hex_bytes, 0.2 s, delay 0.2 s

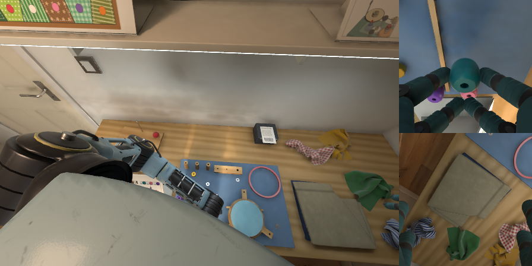R 541 428 6, 0 100 1, -52 -1 85, 112, tips 19 -66 131, 19 66 131, -19 66 131, -19 -66 131. L -35 764 72, -33 94 3, -10 0 -99, 25, tips 19 20 131, 19 -21 131, -19 -8 131, -19 5 131. Base. Head 29 57. Camera 840, 0 84 54, 100 0 0

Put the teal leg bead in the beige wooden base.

7FC8028018008008000008008008008008008008008008008008008007CD66E72D800800800E8D800800800800800800800800800800800800800800800800800
